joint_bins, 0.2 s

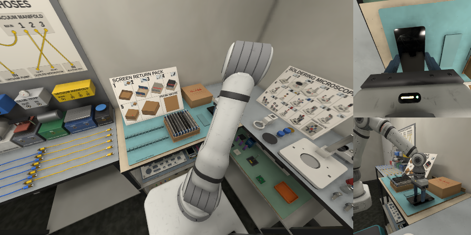R joints 46 28 103 0 49 -47, 422 -378 51, 0 0 -100, 0 100 0, 67. Torso joints 380. Base. Head -23 46. Camera -3 119 612, 64 -27 -72, -39 -92 0

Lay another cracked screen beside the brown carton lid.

128 127 128 128 129 128 137 128 128 128 128 128 128
